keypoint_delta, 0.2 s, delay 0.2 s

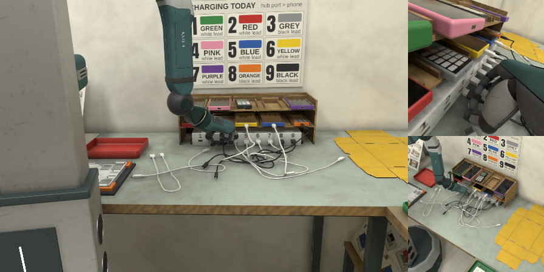R 53 347 1046, 6 89 45, 100 -9 4, 3, tips 18 34 107, 19 59 108, 7 45 63. Base. Camera 1178, -1 29 96, 100 3 0

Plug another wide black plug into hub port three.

R501501499503500498494501498t502521487i503481487m500500500 B500500500
